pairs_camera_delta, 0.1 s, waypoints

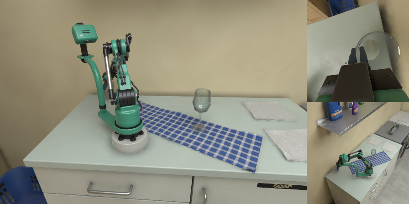R -286 -82 1074, -48 75 46, 18 -43 89, 8. Camera 484, -2 -90 -44

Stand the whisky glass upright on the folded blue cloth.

position x=+1 y=-5 z=-3 rotation rx=+0.0 ry=+0.0 rz=+0.1 grip=-8
